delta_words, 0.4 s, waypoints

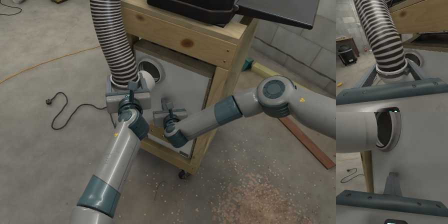R 29 756 714, -16 34 93, 98 0 17, 0. L -114 553 624, -20 21 96, 98 0 21, 96. Camera 1327, 5 76 65, 100 -6 0

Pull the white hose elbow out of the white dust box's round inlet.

R right 2 away 2 tipaway 0 L up 1 tipaway 0 close 10
